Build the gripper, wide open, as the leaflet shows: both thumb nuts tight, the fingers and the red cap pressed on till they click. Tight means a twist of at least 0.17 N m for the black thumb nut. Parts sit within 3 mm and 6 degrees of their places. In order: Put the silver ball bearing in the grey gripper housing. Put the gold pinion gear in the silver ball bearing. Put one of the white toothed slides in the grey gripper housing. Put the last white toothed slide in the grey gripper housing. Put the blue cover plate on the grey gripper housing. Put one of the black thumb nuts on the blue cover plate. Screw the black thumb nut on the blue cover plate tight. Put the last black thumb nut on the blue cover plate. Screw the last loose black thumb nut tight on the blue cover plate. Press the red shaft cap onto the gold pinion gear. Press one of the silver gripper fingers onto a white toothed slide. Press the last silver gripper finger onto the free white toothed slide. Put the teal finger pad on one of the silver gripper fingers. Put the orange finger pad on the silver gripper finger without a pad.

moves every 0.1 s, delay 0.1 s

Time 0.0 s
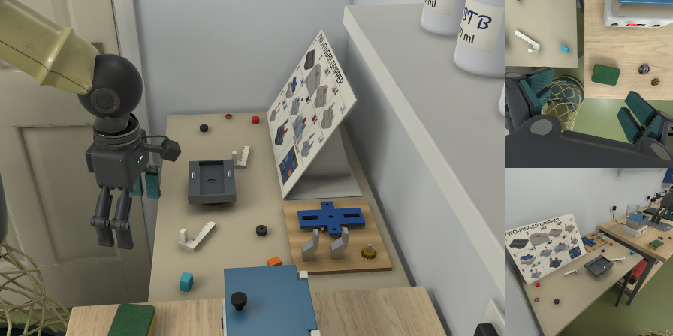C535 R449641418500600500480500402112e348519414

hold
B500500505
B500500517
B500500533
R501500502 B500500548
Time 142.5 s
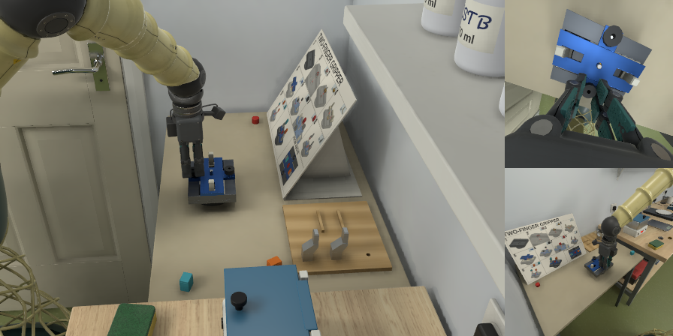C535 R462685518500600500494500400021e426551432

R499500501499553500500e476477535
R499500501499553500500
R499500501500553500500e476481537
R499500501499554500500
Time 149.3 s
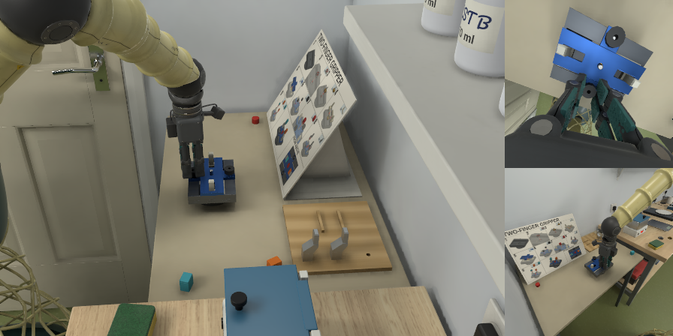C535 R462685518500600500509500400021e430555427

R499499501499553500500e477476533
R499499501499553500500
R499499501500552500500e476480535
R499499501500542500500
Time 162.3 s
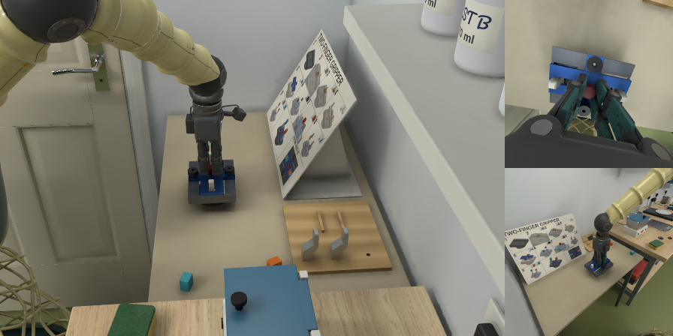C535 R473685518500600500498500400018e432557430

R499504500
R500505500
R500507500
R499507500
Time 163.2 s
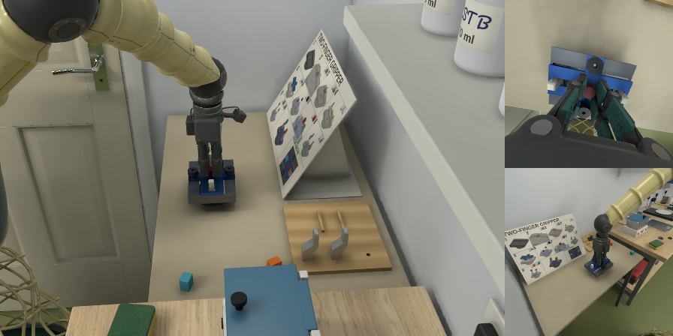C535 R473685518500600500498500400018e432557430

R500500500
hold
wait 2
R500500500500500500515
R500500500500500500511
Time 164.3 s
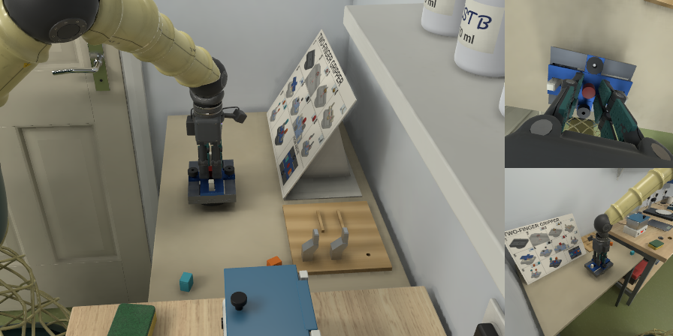C535 R473685518499600500498500400029e432557430

R501485500
R508482491500499499500
R517483482500499499513e497500478
R525483473500499500500
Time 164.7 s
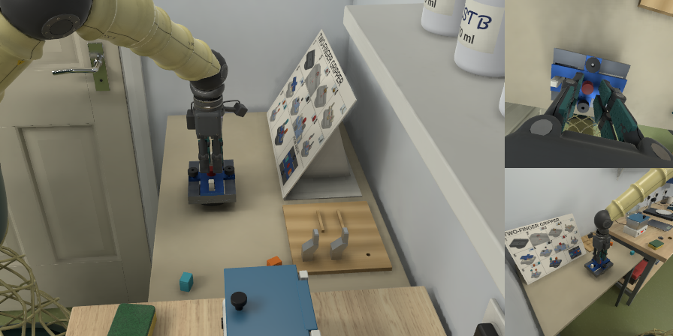C535 R476679516500600500499500400029e430556424

R530482467500498501500
R532483465500498500500e499507469
R532488465500498500500e501509472
R533495464499498500500e503511475
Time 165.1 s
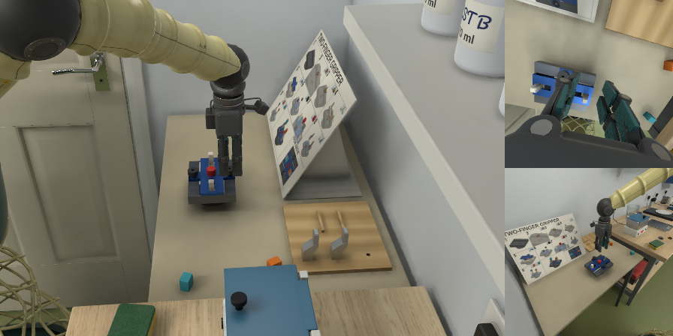C535 R489672501500600501502501400042e430559411

R534500463499498500500e504513477
R534502463e504514479
R534502462500498499500e504514480
R534503462e504514482
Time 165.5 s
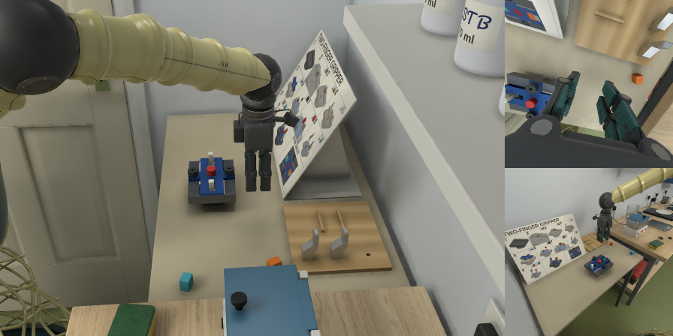C535 R504672484499600500504500400042e432565401

R534503464500498500500e505515484
R533504465499498500500e506516486
R531506466499498499500e507516488
R526507472
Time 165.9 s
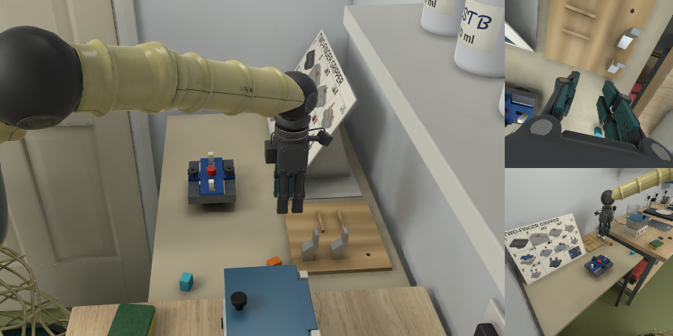C535 R519674468499600500508500400042e434573394

R518508480
R509509490
R503508497
hold
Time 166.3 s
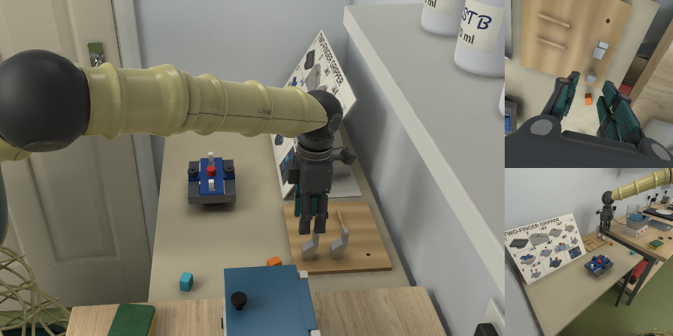C535 R526677460500600500508500400042e436576393

R499501500
hold
R500500501500499500500
hold
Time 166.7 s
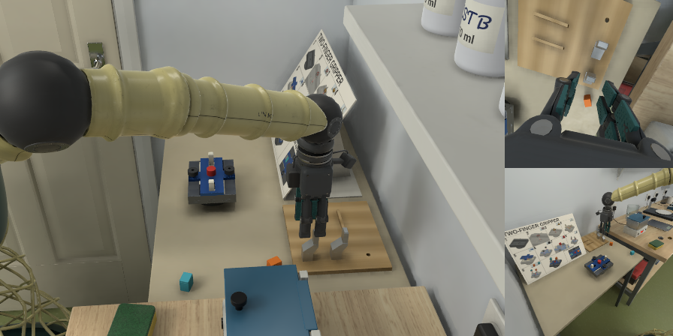C535 R525678460500600500508500400042e436576393

hold
hold
hold
R499499501
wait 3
R499508500500501500500
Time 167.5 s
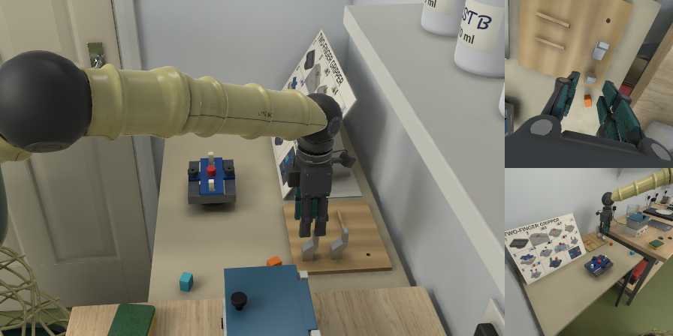C535 R525678460500600500509500400042e436576393

R499517500500502500500
R499524500500502500500e506510500
R499528499500502500500e507512499
R499528499e507511501
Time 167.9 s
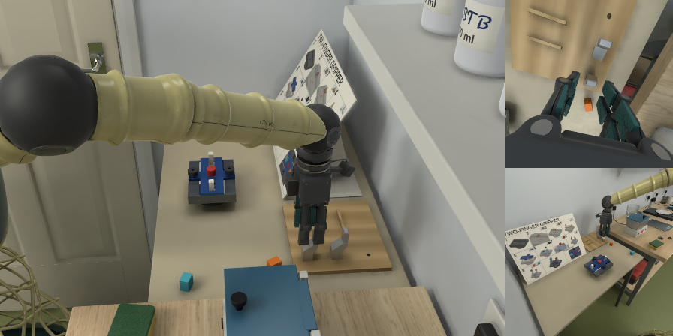C535 R525686460500600500507500400042e439580393

R499526500e507511502
R499520501
R500514500
R500506500
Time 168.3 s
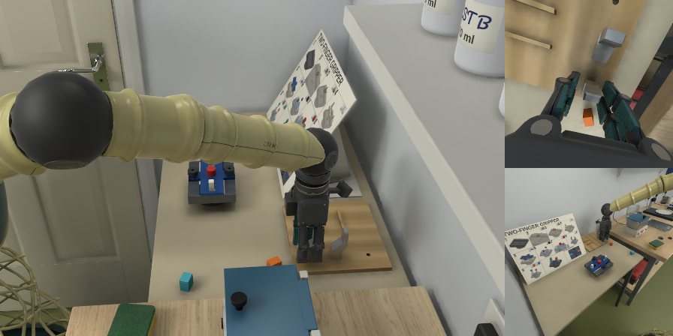C535 R525697460500600500506500400042e441583394

hold
hold
R500499501500500500460
R500500501500500500460
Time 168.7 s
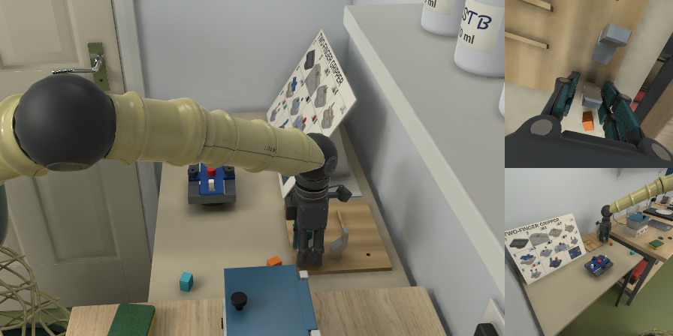C535 R525698460500600500506500400042e441584394

R500500500500500500461
hold
hold
hold
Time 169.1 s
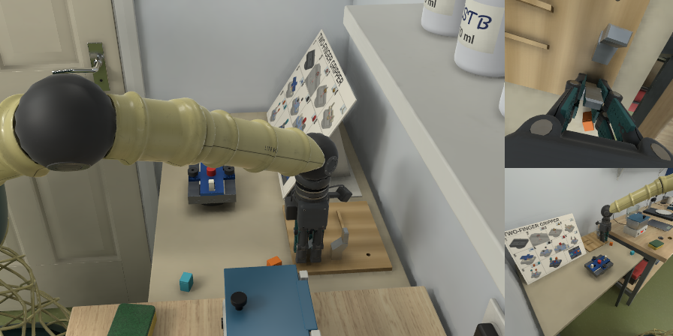C535 R525698460500600500506500400021e441584394

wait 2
R499491501500499500500
R496483503500497500500
R488480511500490500500
R478481520500481500500e493491496
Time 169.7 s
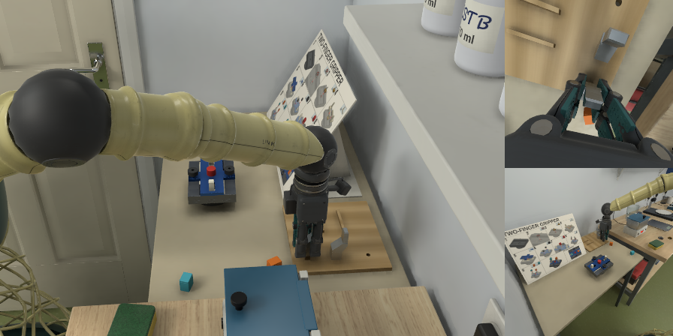C535 R523692462500600500513500401021e439581394

R470479526499474500500e492490495
R466477530500470500500e492489496
R463477532500468501500e493490498
R462480532500468501500e494492499
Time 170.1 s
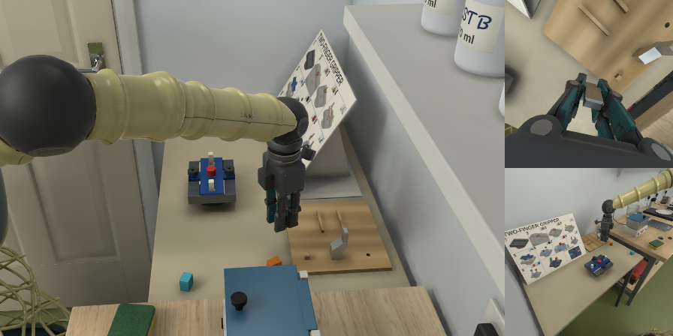C535 R508682475500600500554499416021e436576392

R462484532500468501500e496494500
R463486531500468501500e497495502
R464488530500468501500e499497503
R464490530500468501500e501499504
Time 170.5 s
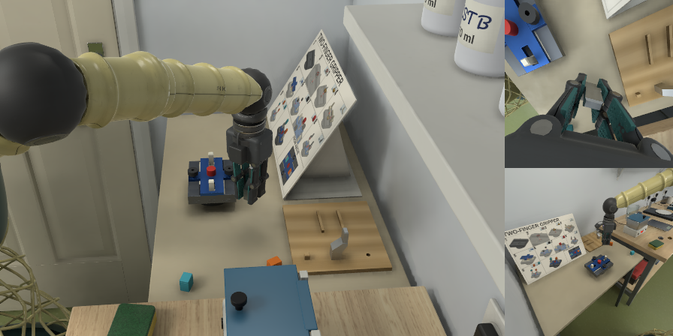C535 R494677487500600499585499447021e434573393

R464494531501468501500e503499507
R465497531501469500500e504500509
R471499526500474500500e505502509
R478502518500481501500
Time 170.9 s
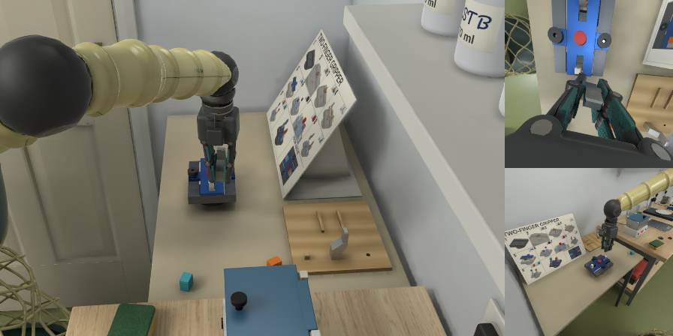C535 R477674501501600499600499496021e436573397

R488507510500490501500
R496510504
R499507501501499500500
hold
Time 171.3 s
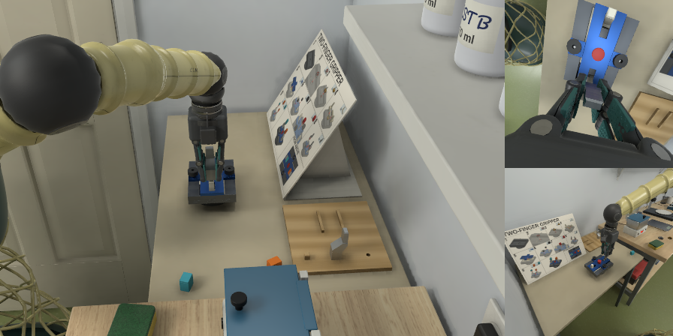C535 R474678504500600500600500506021e437574399

hold
hold
R500500501
R500501501
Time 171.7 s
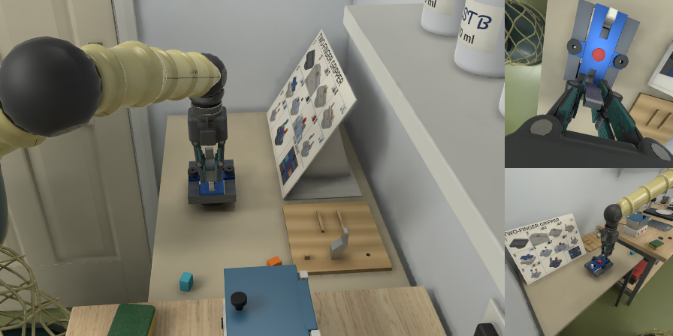C535 R474678504500600500600500506021e437574399

R500503502500501500500
R500505502
R500505501
R500505500
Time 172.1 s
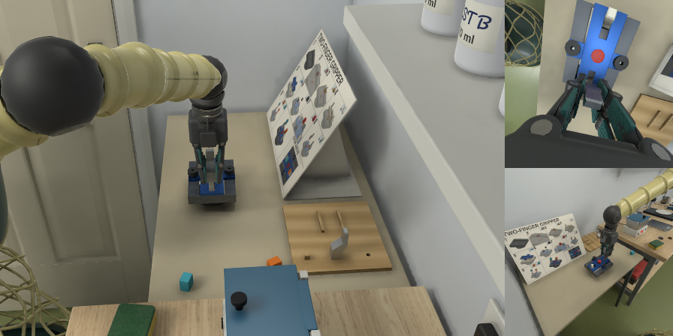C535 R474679504500600500600500505021e438574400

R499505500
R500499501
hold
hold
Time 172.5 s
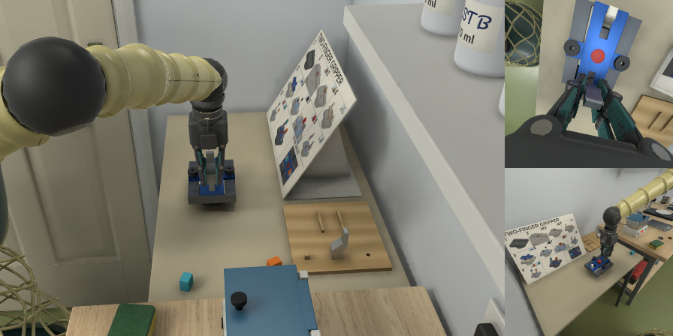C535 R474680504500600500600500505021e438574400

hold
R500500500
hold
hold
R499499500
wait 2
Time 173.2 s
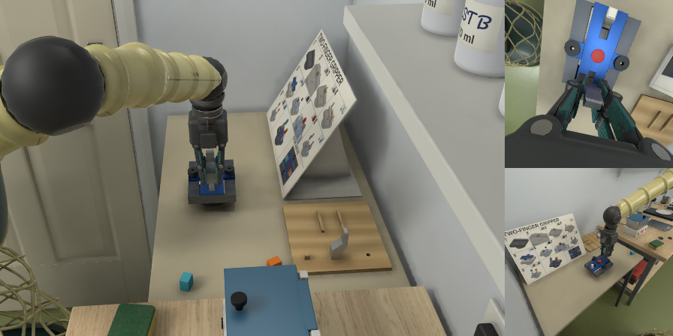C535 R474680504500600500600500505021e438574400

R499501500
hold
R500500500
hold
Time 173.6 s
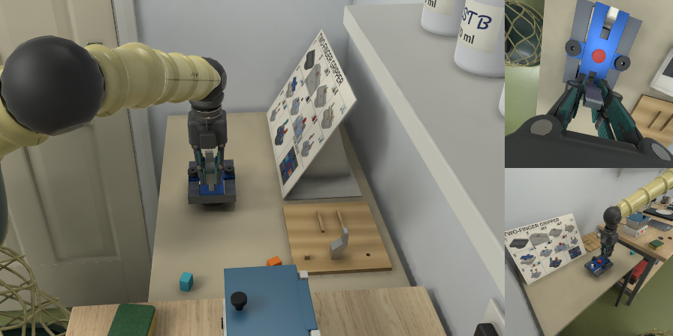C535 R474680504500600500600500505021e438574400

R500500501
hold
R499499501
hold
R499500500
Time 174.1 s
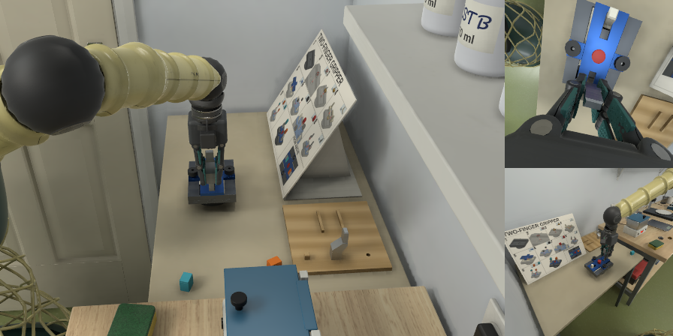C535 R474680504500600500600500505021e438574400

R499501499
R500502500
hold
hold
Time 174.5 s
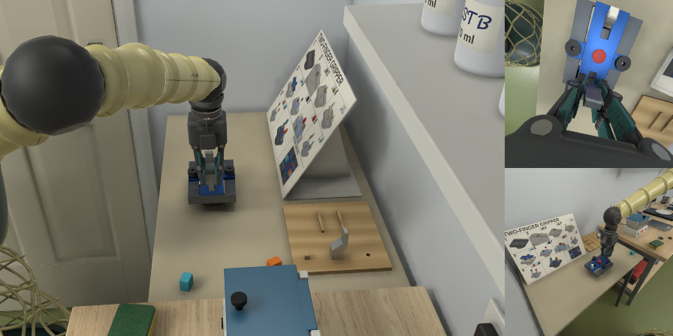C535 R474680504500600500600500505021e438574400

hold
R500503499
R500505498
R499505498
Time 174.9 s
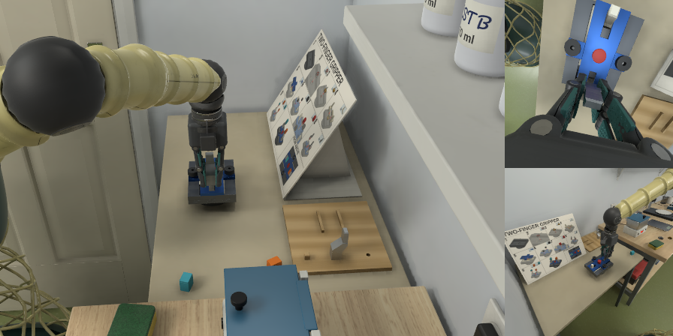C535 R474682504500600500600500505021e438575400

R499505499
R500505500
R500506500
R500506500
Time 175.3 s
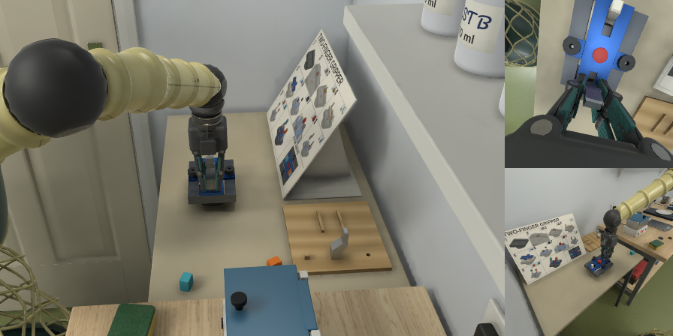C535 R474684504500600500600500505021e439575400

R500505500
R500505500
R500505500
R500503500
R500501500
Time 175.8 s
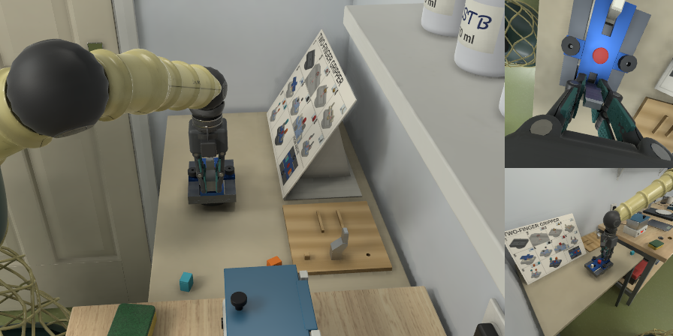C535 R474685504500600500600500505021e439576401

R500500500e501503499
hold
hold
hold
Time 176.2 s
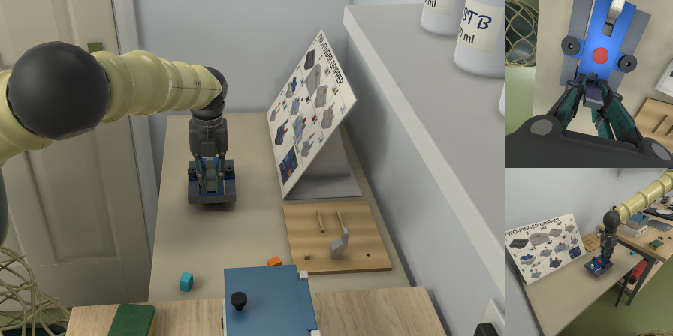C535 R474685504500600500600500505021e439576400

R500501500500500500514
R500501500500500500510
hold
hold
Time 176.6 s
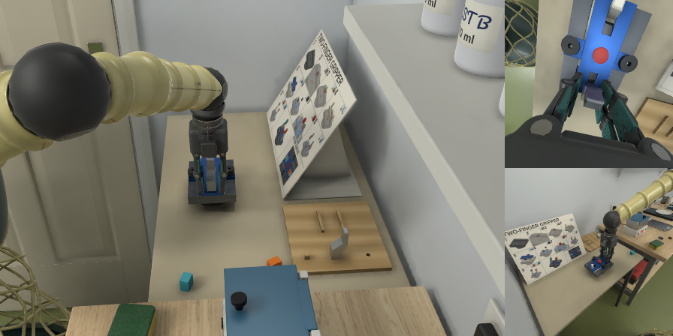C535 R474685504500600500600500505031e439576400

hold
hold
R500488500
R500475501
R498463502e489487495
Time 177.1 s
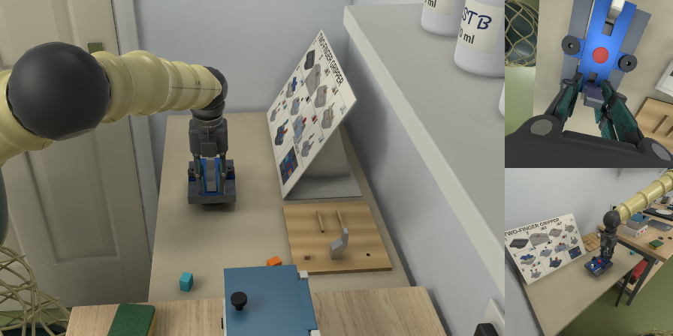C535 R474681504500600500600500505031e437574399

R500458499499498500511e488488491
R511468483499489500500e491499479
R523483466500479500500
R529493458500474501500
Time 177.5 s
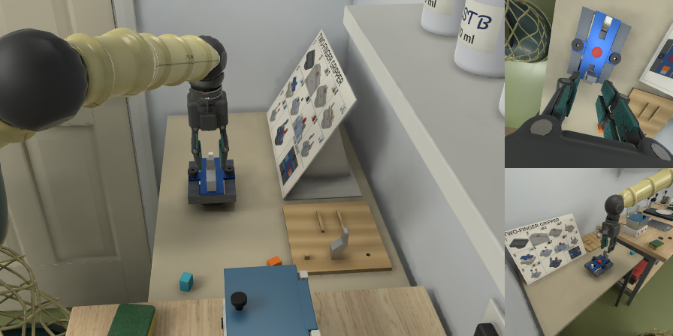C535 R477666499501600500599499517042e433573390

R531496458500473501500e497522467
R534497463500472500500e499523472
R536499465499471499500e501522479
R540502467499470499500
